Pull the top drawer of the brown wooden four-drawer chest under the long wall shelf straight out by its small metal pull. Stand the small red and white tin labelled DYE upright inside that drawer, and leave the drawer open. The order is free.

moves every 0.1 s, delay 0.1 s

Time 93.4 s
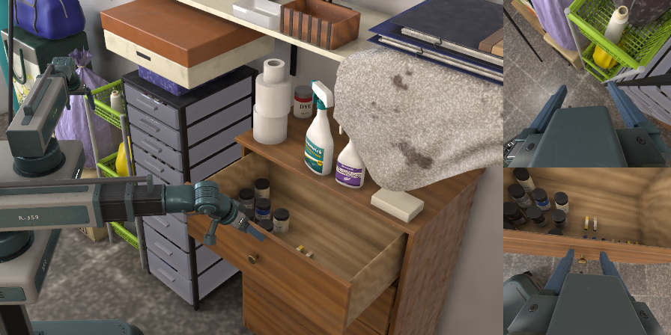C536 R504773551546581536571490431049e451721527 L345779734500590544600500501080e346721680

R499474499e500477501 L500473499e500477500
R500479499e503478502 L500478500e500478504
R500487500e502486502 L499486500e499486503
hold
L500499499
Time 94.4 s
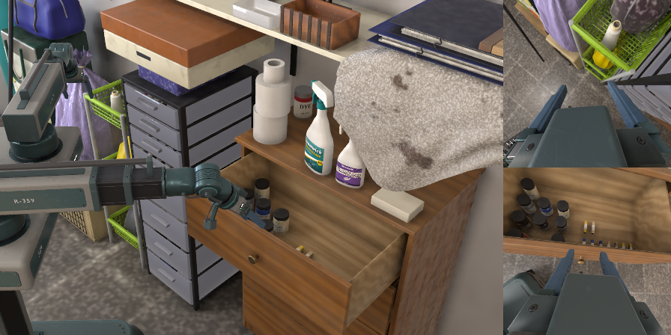C536 R504763553546581536572490431049e451712529 L345769733500591542600500501080e346712681

R485493545505499499500
R483493550506498499500
R482492554506497499500
R481492554506496499500
R480493555505495499500
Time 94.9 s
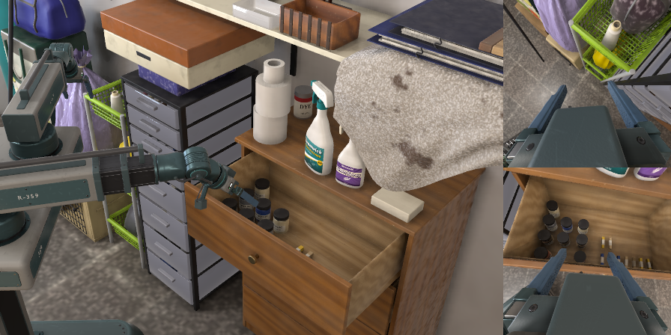C536 R495761579545577545574496433080e443712545 L345769733500591542600500501080e346712681

R479493554505494499500
R479493555505493499500
R480493554505493499500
R481493555504492499500
R483493555504492499500
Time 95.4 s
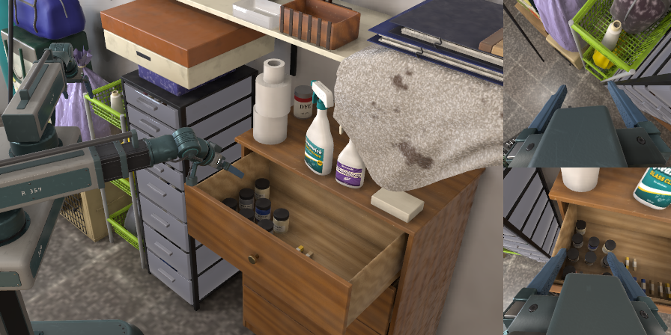C536 R484758608541572556581499442080e437712562 L345769733500591542600500501080e346712681

R486492556504492498500
R489492557504491498500
R494491557504491498500
R497490557505491498500
R500489557505492497500
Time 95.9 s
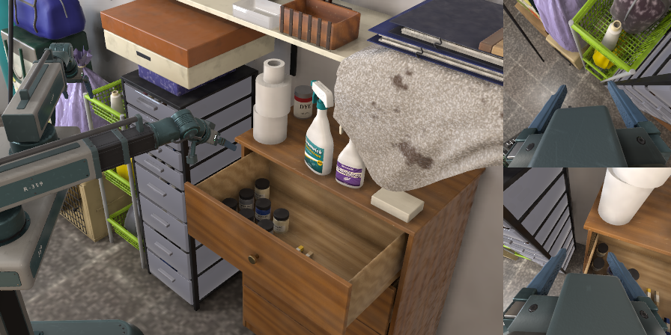C536 R479754638534567566589500455080e438712582 L345769734500591542600500501080e346712681

R502488557505492496500
R505487556506493496500
R509486555506493496500
R514486553506494496500
R518486551506496495500
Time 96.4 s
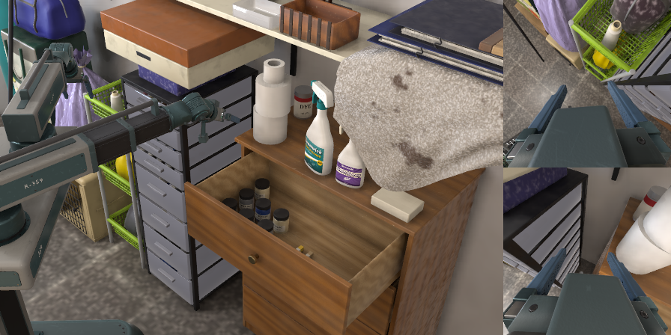C536 R483749668529558576594497466080e446712604 L345769734500591542600500501080e346712681

R522486547506498495500
R524487543505499495500
R527488539504501496500
R529489535504502496500
R530490531503504496500
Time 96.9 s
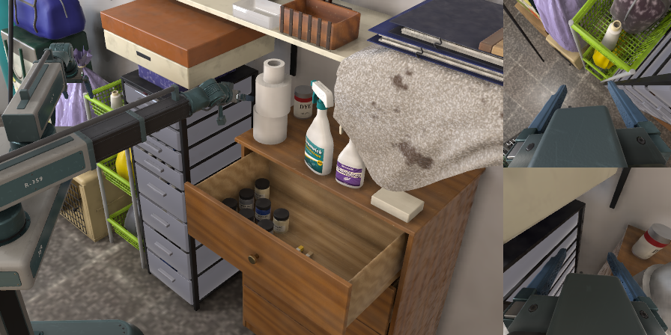C536 R494744689533550580594493466080e455712620 L345769734500591542600500501080e346712681

R530491528502505496500
R531491524502507496500
R533490521503509496500
R532488516504511496500
R531487512504512496500
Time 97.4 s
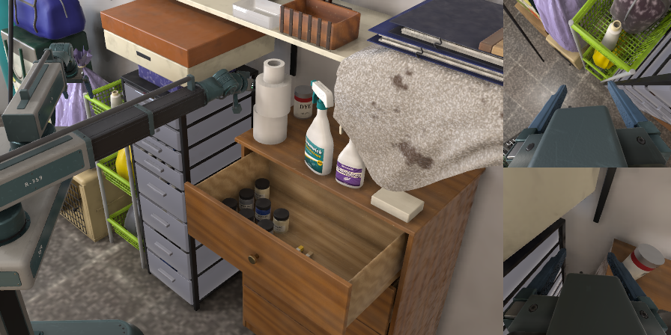C536 R511740703545544578589488455080e465712635 L345769734500591542600500501080e346712681

R527487507504512496500
R525486504505512496500
R523485502505512497500
R523485500506512497500
R524485501506513497500
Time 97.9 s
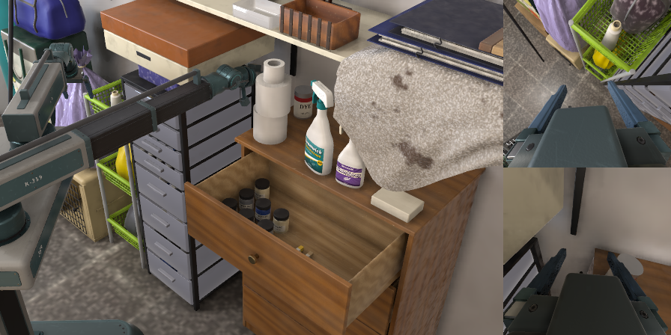C536 R526733706565533568575488435080e468712646 L345769734500591542600500501080e346712681

R526486501506513498500
R530487502507513499500
R533489501506513499500
R533494498504513501500
R530498494503514502500
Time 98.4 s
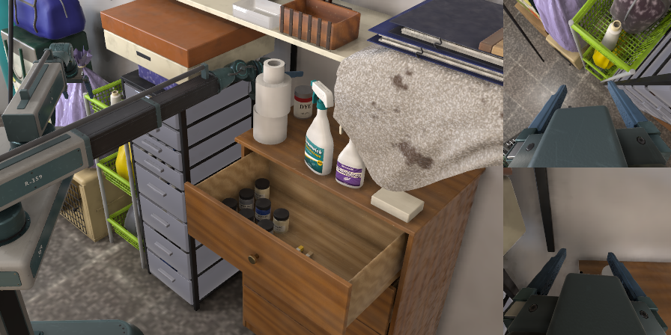C536 R542729708580526554558494419080e475712655 L345769734500591542600500501080e346712681

R525502488502514504500
R520504485502514504500
R514506482501513505500
R508506483500511504500
R503503488500506503500
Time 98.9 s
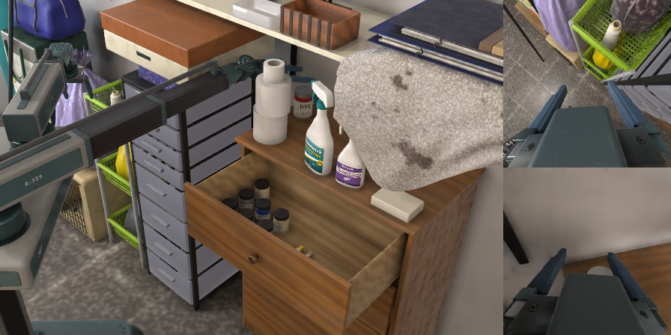C536 R551732702588530537539499408080e479712660 L345769734500591542600500501080e346712681

hold
hold
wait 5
R501504493499503503500
R502510487498506505500
R504513485498507507500
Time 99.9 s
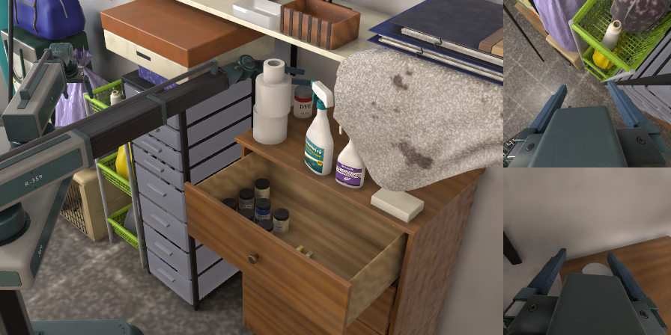C536 R552734698589534531534500406080e480712660 L345769734500591542600500501080e346712681

R503514486498506508500
R499516489498503509500
R495516493497501509500
R492514495497500508500
R492512497498500507500
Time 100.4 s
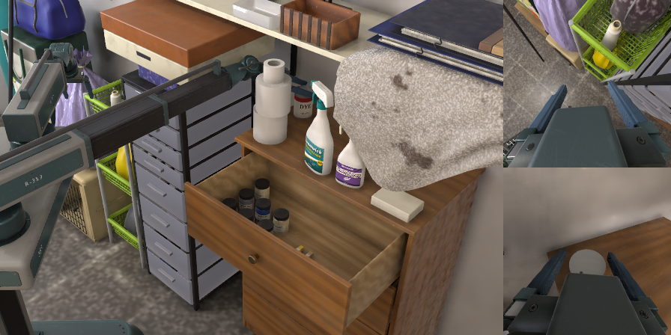C536 R552743693585548524527500404080e482712660 L345769733500591542600500501080e346712681

hold
R498501499500500502500
hold
R500499499500500500460
R500498499500500500460
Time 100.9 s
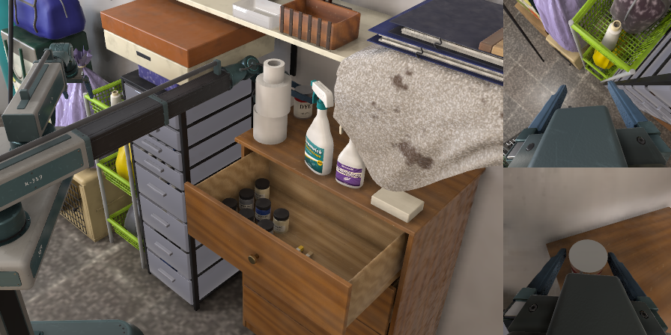C536 R550745693582552523527500404080e482712660 L345769734500591542600500501080e346712681

R499498499500500500460
hold
R499498499
R500498499500500500460
R500498499500500500490
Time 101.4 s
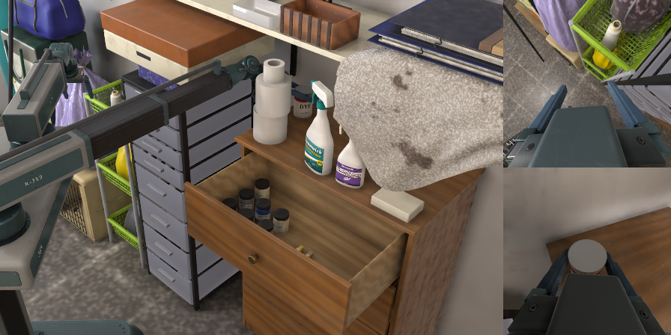C536 R550746693582552523527500404063e482712660 L345769733500591542600500501080e346712681

R500498499500500500490
R500498499500500500490
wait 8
R500494504501498498500
R500490509501497496500
R498486513502495494500
R497485513502495494500
R497485512502494494500
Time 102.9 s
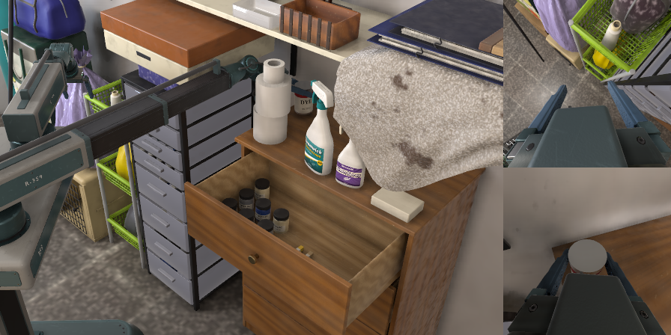C536 R550742698584546529533500406063e481712661 L345769734500591542600500501080e346712681

R497487511502494495500
R497491506
hold
R499496499
hold
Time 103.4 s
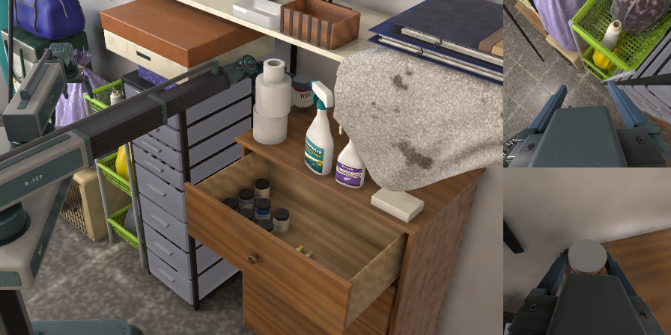C536 R550739701584542534538500407063e480712661 L345769734500591542600500501080e346712681

hold
hold
R495492504501496497500
R489488510502491495500
R482487511503488495500
R477488509503488496500
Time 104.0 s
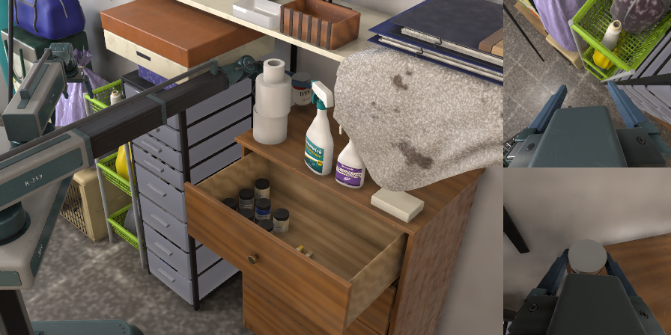C536 R548737703583539540543500410063e479712660 L345769734500591542600500501080e346712681

R471491506502487497500
R467496503500487499500
R465500500499487500500
R464504498498486502500
R464506494498486503500
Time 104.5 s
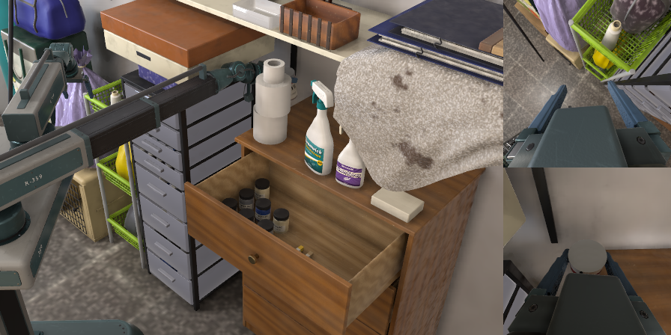C536 R531735706571536560564500424063e469712649 L345769734500591542600500501080e346712681

R463507490497487503500
R462507485497488503500
R462507481497489503500
R463505476498490502500
R464503473498492501500
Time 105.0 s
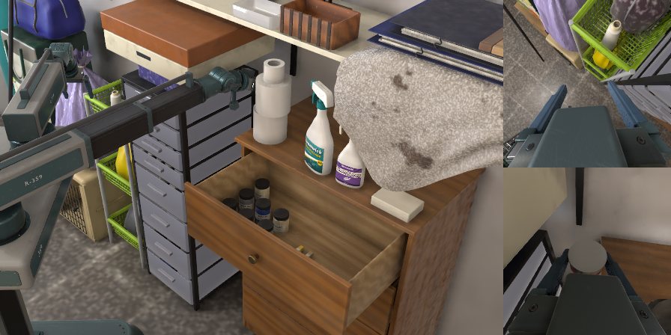C536 R512740699555543572580500439063e460712634 L345769734500591542600500501080e346712681

R465501470499494501500
R467500469500495500500
R468499466500497500500
R470498462
R473497458501502500500
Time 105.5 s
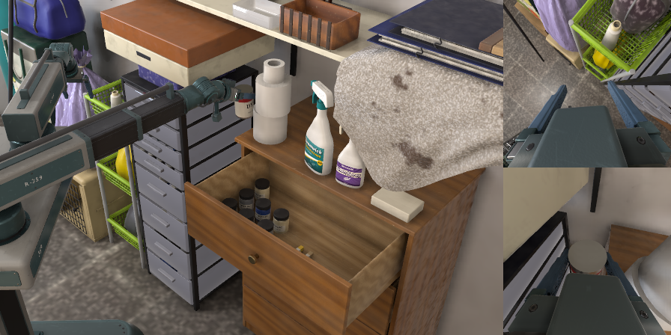C536 R496741685548545576585500447063e449712620 L345769734500591542600500501080e346712681

R477497454501504499500
R485497449501507499500
R493497445501510499500
R503499443500513500500
R511500443500514500500
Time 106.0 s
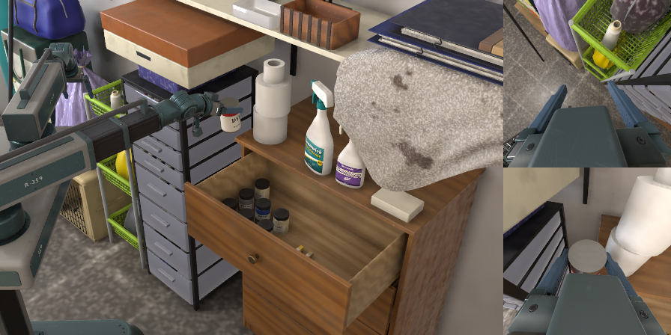C536 R487740657556544570578500437063e433712595 L345769733500591542600500501080e346712681

R518502444499515501500
R524503444499516501500
R528504446498517502500
R531505448498517502500
R534505450499517502500
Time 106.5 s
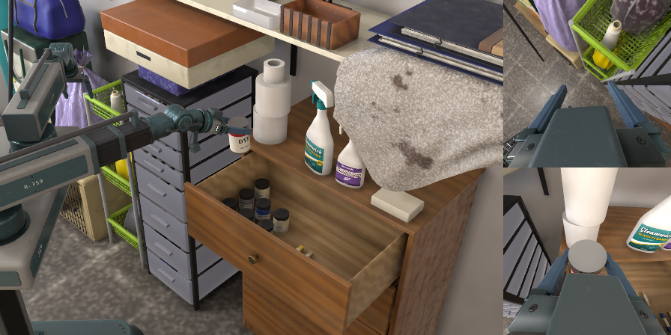C536 R499742629572547551558500418063e435712582 L345769734500591542600500501080e346712681

R536504451499518502500
R538504453499518502500
R540503454499518502500
R541503455499518502500
R541502455500519501500
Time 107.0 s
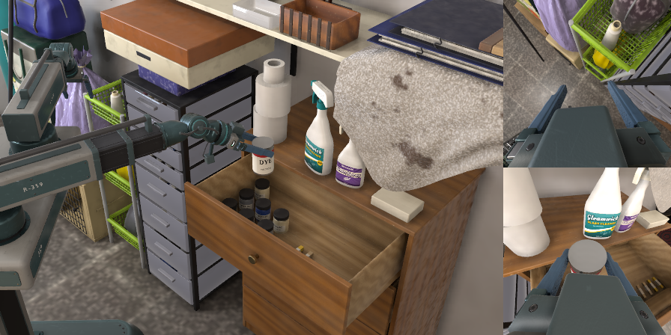C536 R519744605582551525530500405063e448712576 L345769734500591542600500501080e346712681

R541502456500519501500
R541502456500519501500
R540502457500520501500
R539502458500520501500
R538502461500519502500
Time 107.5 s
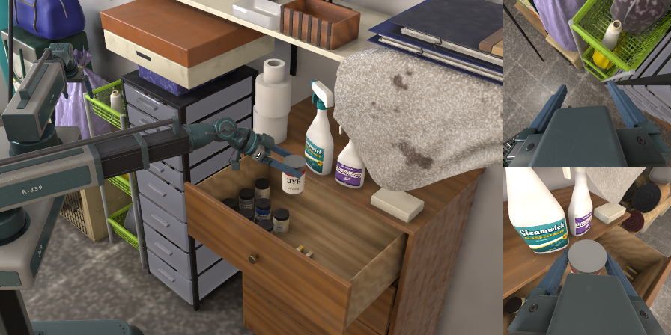C536 R538746585585553499499500400063e463712574 L345769734500591542600500501080e346712681

R536503461500519502500
R533504463501520503500
R531505465501519503500
R528505469501518503500
R524506473502517503500
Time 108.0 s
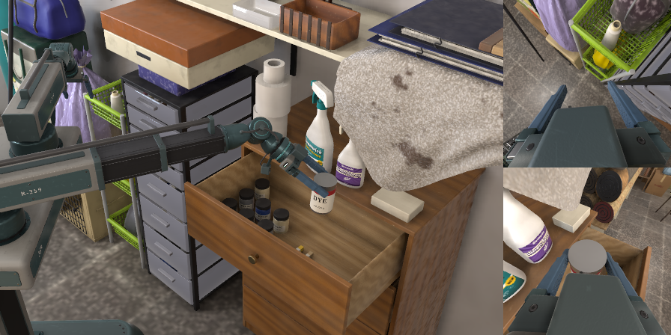C536 R558749564576558469462500407063e491712575 L345769734500591542600500501080e346712681

R519506478502515503500
R514505484502512503500
R507502491501507502500
R502500496
hold
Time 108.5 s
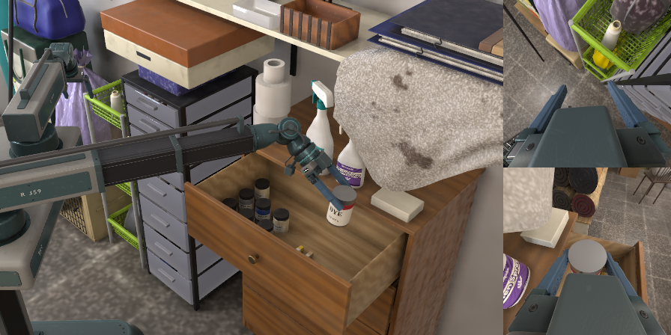C536 R567752556565562456444500417063e503712575 L345769734500591542600500501080e346712681

hold
hold
hold
R498498500
hold
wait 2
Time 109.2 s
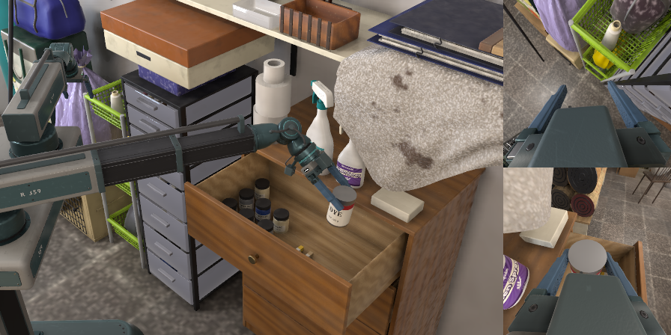C536 R566751556565562456444500417063e503712575 L345769734500591542600500501080e346712681

R499500499 L499500499
R499504499e499506500 L499504499e499506499
R499509499e499511500 L499509499e499511499
R499514499e499516500 L499515499e500516500
R499520499e500520499 L499520499e500520501
R499525499e501523499 L499525500e500523502
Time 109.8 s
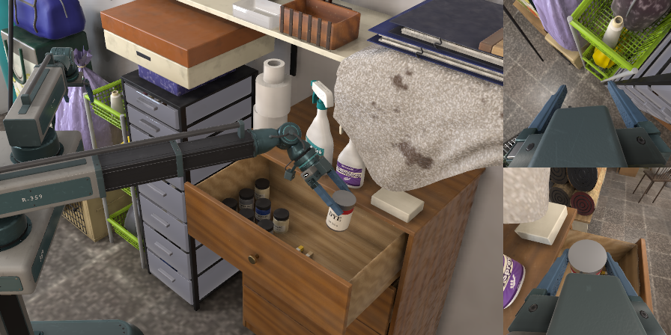C536 R566756556565562456444500417063e503716575 L345774733500591542600500501080e346716681

R499529499e502523498 L499529500e500523505
R499528499e502523499 L499528499e500523504
R499525499e500523500 L499527499e500523501
R499524499e500523500 L500527499e500523500
R499524499e500523500 L500526499e500523500
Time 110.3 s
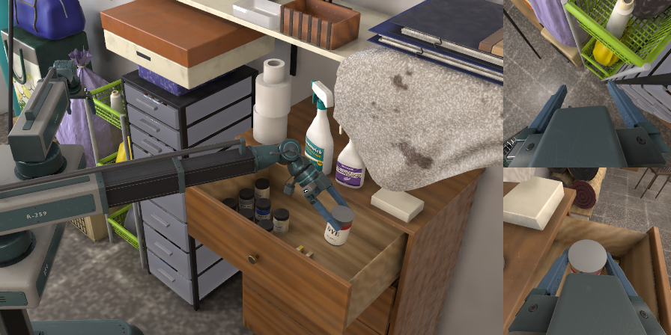C536 R566771556564564457444500417063e503731575 L345788734500591541600500501080e346731682

R499524499e500523500 L499526499e500523500
R499523499e500523500 L499526499e499523500
R499525500e500523500 L499527499e500523501
R499524500e500523500 L500526499e500523500
R499525499e500523500 L499527499e500523501
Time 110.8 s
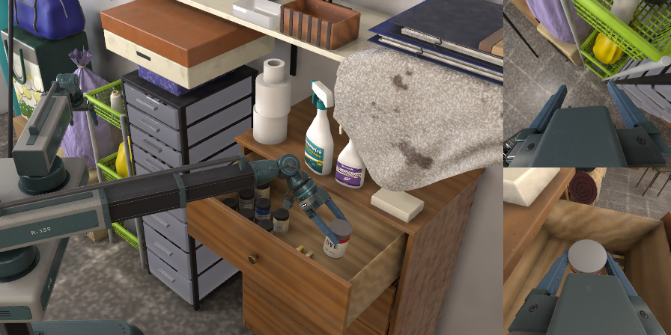C536 R566784556564564457444500417063e503744575 L345801733500591541600500501080e346744682

R499524499e500523500 L499526499e500523501
R499524499e500523500 L499526499e500523500
R499524499e500523500 L500526500e500523500
R499525500e500523500 L499526500e500523501
R499523500e500523500 L499525499e500523500
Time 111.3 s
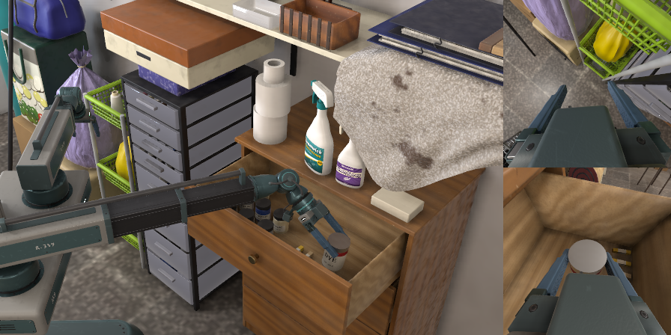C536 R566795556564564457444500417063e503754575 L345812734500591541600500501080e346754682

R499520499e498523501 L499522499e500523497
R499514499e498519501 L500516499e500519496
R499507499e499511501 L500508499e500511498
R499503499 Le500503499
hold
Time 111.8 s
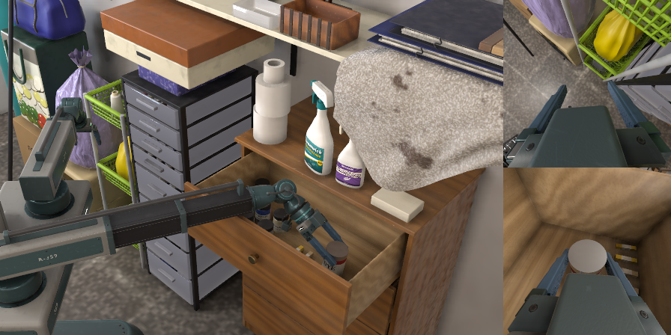C536 R566802556566561456444500417063e502764575 L345821733500591542600500501080e346764681

L500499500
hold
hold
R500503499501500501517
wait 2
L500499499
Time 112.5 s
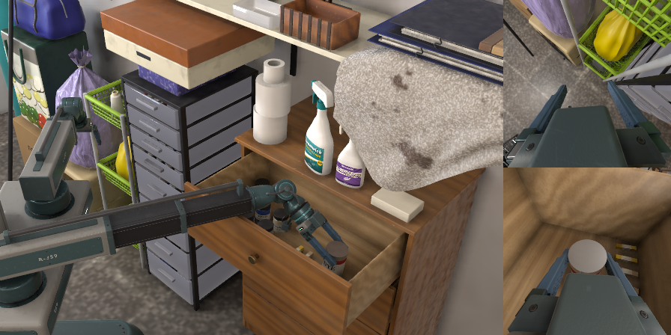C536 R566802556566561456444500417070e502764575 L345821734500591542600500501080e346764682

hold
R500500499
hold
hold
hold
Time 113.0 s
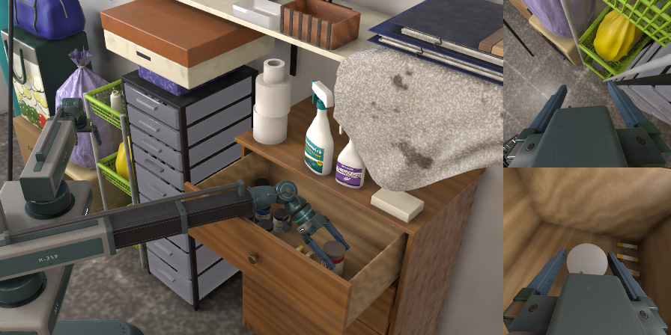C536 R566803556565562456444500417080e502764575 L345821734500591542600500501080e346764681

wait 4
L500497499
R499495499e501496500 L500494499e500496500
R499489499e501490500 L500488499e500490500
R499483499e501484500 L499482499e500484500
R500478499e501480501 L499477499e499480499
R500473499e500477501 L499473500e499477498
R499469499e498476502 L500468500e500476496
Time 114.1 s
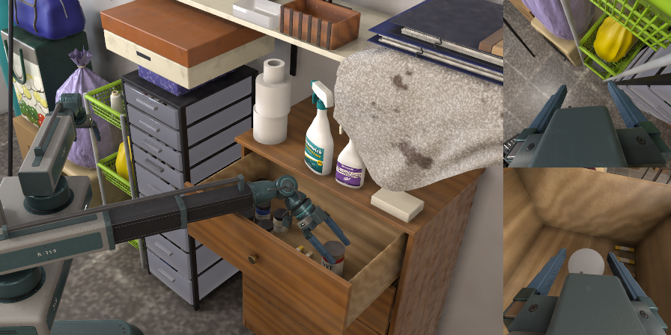C536 R566796556565562456444500417080e502755575 L345814733500590543600500501080e346755681

R499470500e498477502 L500469499e500477496
R499471500e500477502 L500469499e500477498
R500473499e501477501 L499471499e499477500
R500474499e501477500 L499472499e499477500
R500473499e501477501 L499470499e499477500
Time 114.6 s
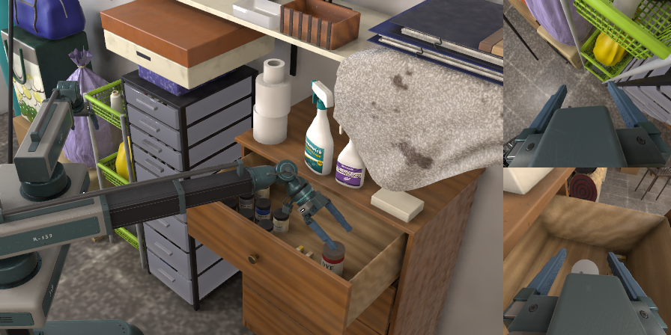C536 R566784556566561456444500417080e502745575 L345802734500590544600500501080e346745680

R499473499e500477501 L500470499e500477499
R499473499e500477501 L500471499e500477499
R499473499e500477501 L499471499e500477500
R499472499e500477501 L499470500e499477500
R499473499e500477501 L499470499e499477500
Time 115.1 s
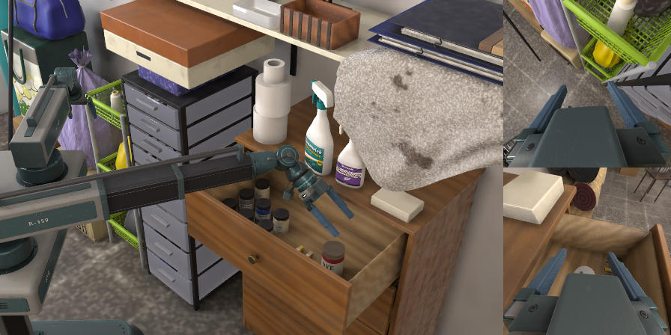C536 R566771556566561456444500417080e502733575 L345789733500590544600500501080e346733680

R500474499e501477501 L500471499e500477500
R500473499e501477501 L500471499e500477500
R499473499e500477501 L499471500e500477500
R499475499501500502500e501477500 L499473499e499477501
R499480499e503477499 L499477499e499477503
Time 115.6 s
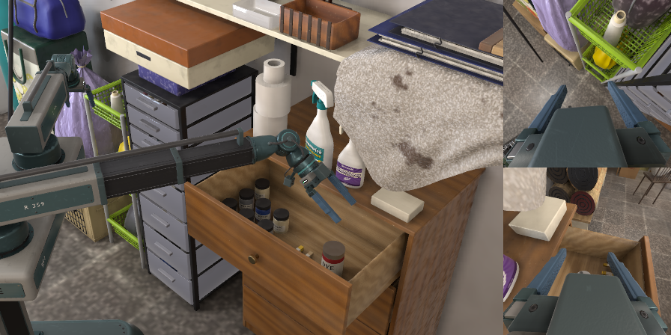C536 R566758556566561456444500417080e502718575 L345776734500590544600500501080e346718681

R500486499e503484499 L500484499e500484503
R500493499
hold
R499499499
hold
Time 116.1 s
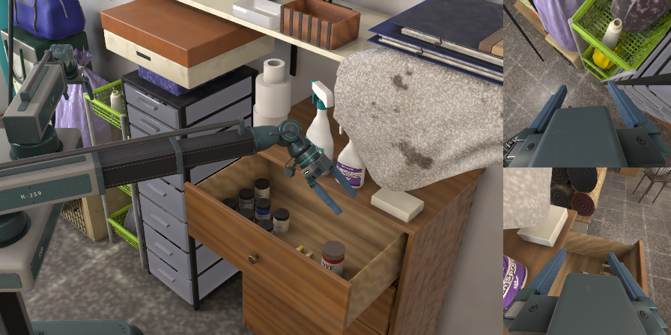C536 R566753556565563456444499417080e503714575 L345771733500591542600500501080e346714681

L499498499
hold
hold
hold
hold
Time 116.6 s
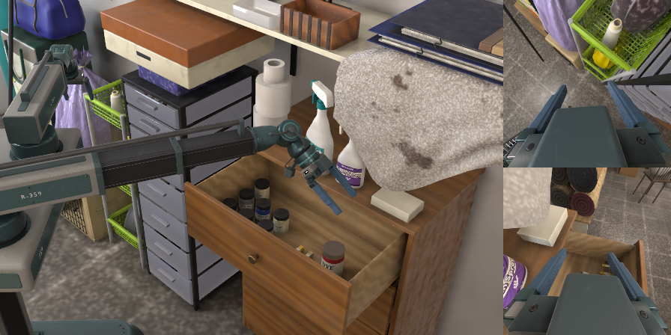C536 R566753556565562456444499417080e503714575 L345771733500591542600500501080e346714681

hold
hold
hold
hold
hold
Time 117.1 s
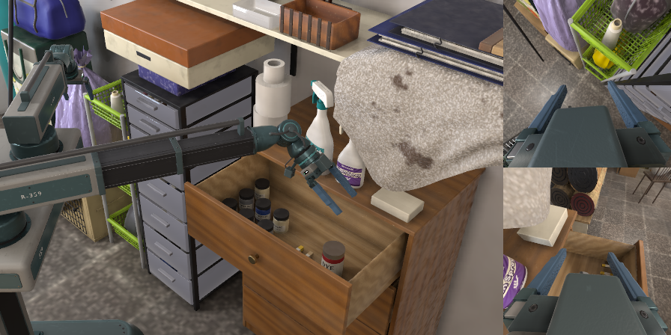C536 R566753556565562456444499417080e503714575 L345771733500591542600500501080e346714681

done
